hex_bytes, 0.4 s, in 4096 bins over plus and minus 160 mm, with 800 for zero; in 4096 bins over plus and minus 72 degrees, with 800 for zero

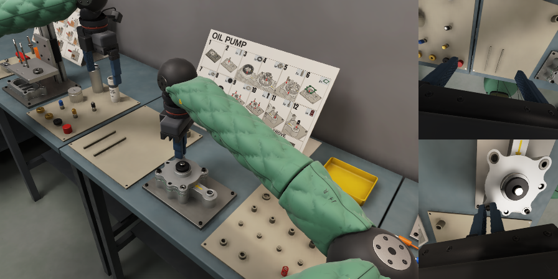R -60 533 639, 0 100 0, -35 0 -94, 9. L -282 406 819, -1 100 0, 77 0 -64, 110. Base. Camera 1388, 2 61 79, 100 -3 0

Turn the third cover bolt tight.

7FB7FA7FE802801808DAA800800800800800800006800800800
